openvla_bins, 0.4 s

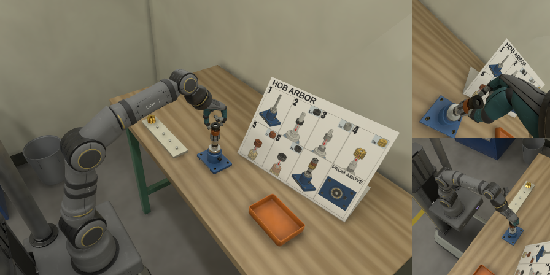R 30 -43 995, 0 77 64, 92 -26 31, 19, tips 13 17 104, 13 61 105, 5 37 62. Base. Camera 781, 1 -76 -65

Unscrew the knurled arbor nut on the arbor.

128 128 128 128 128 128 0 129 135 126 129 120 126 128 128 124 128 128 128
